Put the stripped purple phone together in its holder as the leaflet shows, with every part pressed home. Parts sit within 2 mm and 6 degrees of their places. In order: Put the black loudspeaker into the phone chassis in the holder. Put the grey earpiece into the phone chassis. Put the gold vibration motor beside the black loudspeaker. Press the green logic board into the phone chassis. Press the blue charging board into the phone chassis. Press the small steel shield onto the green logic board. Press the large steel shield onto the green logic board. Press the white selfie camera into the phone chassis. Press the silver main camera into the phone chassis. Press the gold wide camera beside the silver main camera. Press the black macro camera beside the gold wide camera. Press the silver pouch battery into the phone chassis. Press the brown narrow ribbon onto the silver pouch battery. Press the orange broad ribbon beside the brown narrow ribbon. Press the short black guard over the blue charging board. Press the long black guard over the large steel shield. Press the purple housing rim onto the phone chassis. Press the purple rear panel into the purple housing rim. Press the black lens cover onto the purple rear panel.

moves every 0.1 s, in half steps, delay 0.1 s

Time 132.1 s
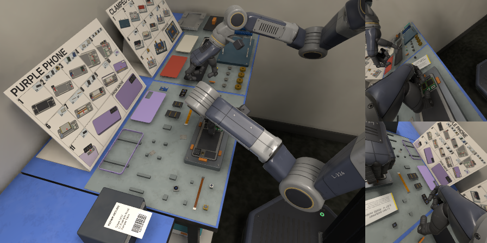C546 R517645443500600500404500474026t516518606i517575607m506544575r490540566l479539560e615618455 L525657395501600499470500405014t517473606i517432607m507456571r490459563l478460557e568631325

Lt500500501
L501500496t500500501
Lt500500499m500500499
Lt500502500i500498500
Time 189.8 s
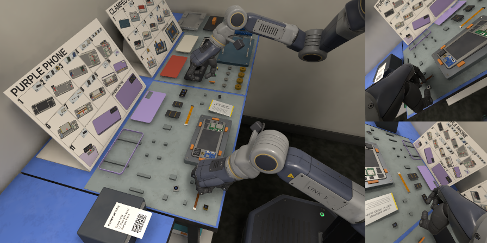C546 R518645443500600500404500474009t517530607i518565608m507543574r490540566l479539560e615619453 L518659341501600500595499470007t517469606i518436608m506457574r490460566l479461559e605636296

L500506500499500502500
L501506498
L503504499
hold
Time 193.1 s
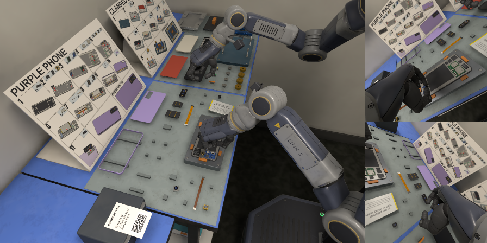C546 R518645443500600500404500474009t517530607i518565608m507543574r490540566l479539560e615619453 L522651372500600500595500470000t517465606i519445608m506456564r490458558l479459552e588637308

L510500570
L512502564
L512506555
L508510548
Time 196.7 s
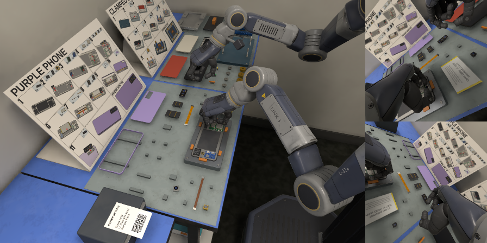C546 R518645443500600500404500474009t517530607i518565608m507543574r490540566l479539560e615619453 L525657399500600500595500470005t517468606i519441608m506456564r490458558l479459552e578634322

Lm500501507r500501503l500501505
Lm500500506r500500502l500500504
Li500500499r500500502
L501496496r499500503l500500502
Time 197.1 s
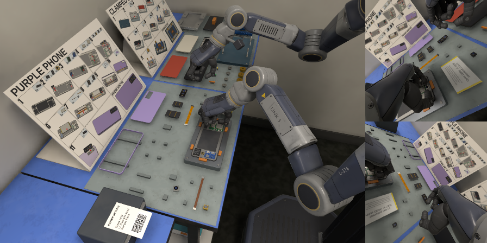C546 R518645443500600500404500474009t517530607i518565608m507543574r490540566l479539560e615619453 L525657399500600500595500470010t517472606i518437608m506457573r490459562l479461558e578634322

L501494498
L501492498t500500501r500500502
L501490498t500496500
L501492498m500500501r500501501
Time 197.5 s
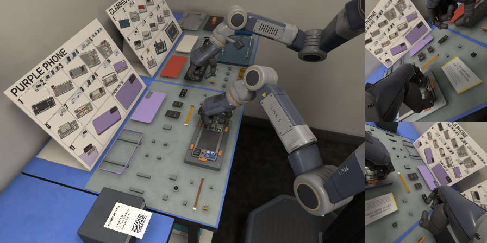C546 R518645443500600500404500474009t517530607i518565608m507543574r490540566l479539560e615619453 L525656399500600499595500470011t517473607i518437607m506457574r490459565l478461559e578634323

Lr500501501
hold
Lt500499500
Lt500497500i500503500
L503498497t500499499i500502499m500500499
L505498498t500498499i500503499m500500497r500500498l500500498
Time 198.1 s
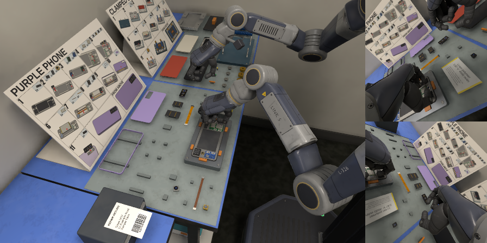C546 R518645443500600500404500474009t517530607i518565608m507543574r490540566l479539560e615619453 L525655399500600500595500470005t517468607i518438607m506457574r490460566l479461559e577634323

L508498496t500497500i500504501m500499500r500500501l500500501
L508500496m500500501r500500501
L506500496t500497501i500504501
Lt500497500i501505500
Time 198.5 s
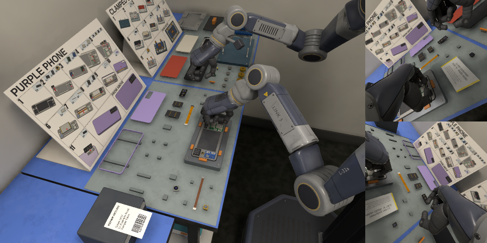C546 R518645443500600500404500474009t517530607i518565608m507543574r490540566l479539560e615619453 L526655399500600500595500470001t517465606i518442608m506457574r490460566l478461560e578634322

L503500497i501506500
Lt500498500i501505500
Lt500498500i500503499
L501498498t500497500
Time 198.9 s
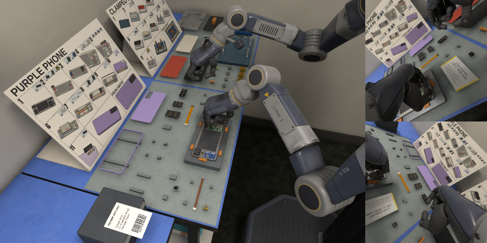C546 R518645443500600500404500474009t517530607i518565608m507543574r490540566l479539560e615619453 L527656399500600500595500470000t517462607i519448608m506457574r490460566l478461560e578634322

Lt500496500
L501504498t500495500i500501500
L501508498t500499499i500503499r500500499l501500499
L501510498t501497497i501505497m500500497r500500497l501500497
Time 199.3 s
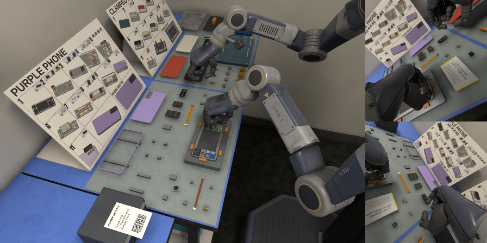C546 R518645443500600500404500474009t517530607i518565608m507543574r490540566l479539560e615619453 L527656399500600500595500470000t517459607i519448608m506457574r490460566l478461560e578634322

L501512496t501497497
L503512497m500500497r500500497l500500497
Lm500500497r500500497l500500498
L504512495m500500497r500500497l500500498
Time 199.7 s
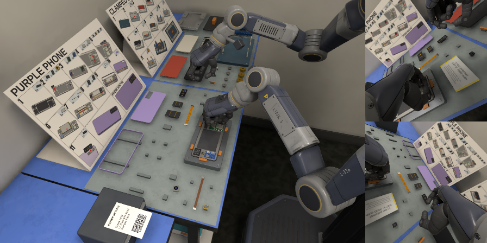C546 R518645443500600500404500474009t517530607i518565608m507543574r490540566l479539560e615619453 L526657399499600500595501470000t518460606i519449606m507457571r490460563l479461557e578634322

Lm500500497r500500497l500499498
Lm500500497r500499497l500499498
Lm500500497l500499498
Ll500499498
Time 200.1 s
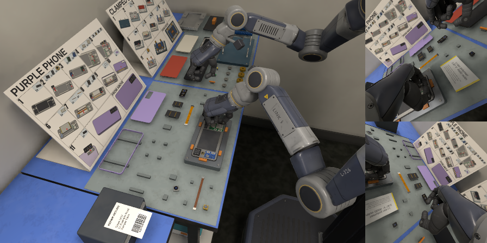C546 R518645443500600500404500474009t517530607i518565608m507543574r490540566l479539560e615619453 L526657399499600501595501470000t518460606i519449606m507457567r490459559l479460554e578634322

Lm500499498r500499499
hold
Lr499499499
L504510495
L501492492
L495474483499498497500
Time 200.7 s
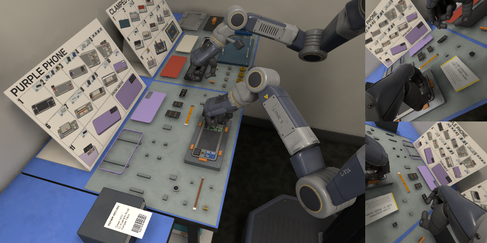C546 R518645443500600500404500474009t517530607i518565608m507543574r490540566l479539560e615619453 L526657399499600500595501470000t518460606i519449606m507456565r490458558l478459552e578634322

L488466474500494500500
L485472465500494500500
L477482453500492500500t500497499i500501499m500500502r500500502l501501501
L468488441500486500500t500501500i500497500m500501505r501502503l500501502
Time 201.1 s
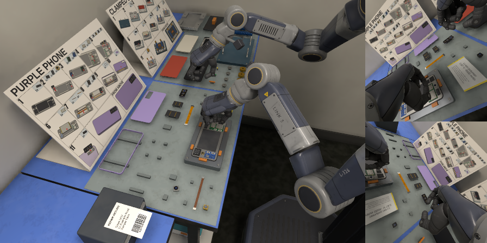C546 R518645443500600500404500474009t517530607i518565608m507543574r490540566l479539560e615619453 L524651394500600500596500473000t518460606i519449607m507456565r490458557l478459552e578634321

L464492431500484500500t500504501i499493501m500503506r500500505l500501504
L459494425500482500500m499500507r500501504l500501503
L459494425500482500500t500505500i499494500
L459494425500484500500m500499503r500500502l500500502
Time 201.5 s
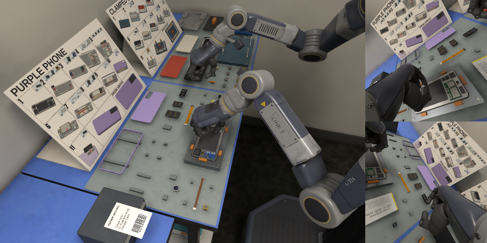C546 R518645443500600500404500474009t517530607i518565608m507543574r490540566l479539560e615619453 L516650380500600500599500484000t518463607i519443608m507458571r490459562l478460556e580636317

L460500423500484500500t500505500i499495500r500500502
L459504425500484500500t500504500m500500501r500500502
L461506426500486500500t500505500i499496500r500500502l501500502
L462506429499486502500t500504500i500496500l501501502
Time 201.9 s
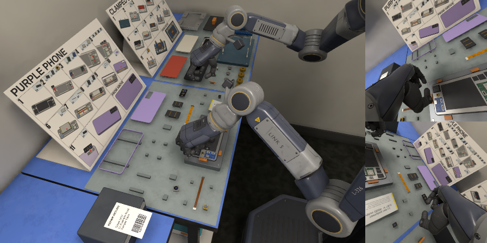C546 R518645443500600500404500474009t517530607i518565608m507543574r490540566l479539560e615619453 L507650363501600500600499497005t517468606i518438608m506457574r490460565l478460558e582636313

L467508434499488502500t500504500i500496500r500500501
L470510442500490500500
L475514452500492500500
L479520460500494500500
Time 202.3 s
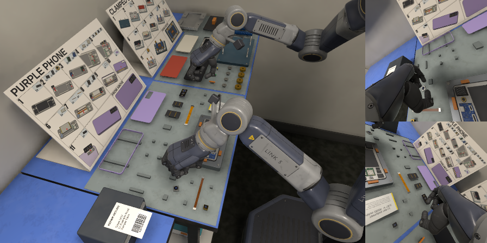C546 R518645443500600500404500474009t517530607i518565608m507543574r490540566l479539560e615619453 L499651349500600500600500506012t517473606i518433608m506456574r490460566l479461560e583637311

L481528465500494500500
L485532471499496502500
L494522483
hold
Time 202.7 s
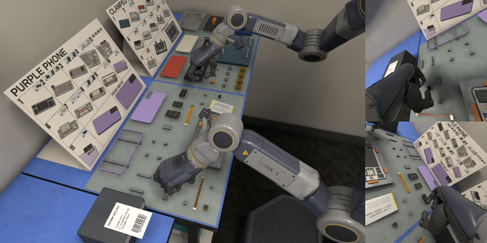C546 R518645443500600500404500474009t517530607i518565608m507543574r490540566l479539560e615619453 L495657341501600500600499510013t517473606i518433608m506456574r490460566l479461560e585637309

hold
hold
L500502500
L500506500
L503510499500498500500
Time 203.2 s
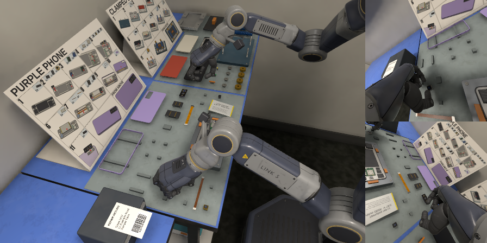C546 R518645443500600500404500474009t517530607i518565608m507543574r490540566l479539560e615619453 L494659341500600500600500510013t517473606i518433608m506456574r490460566l479461560e585637309

L503512499
L500512500
L501512498
L503510499
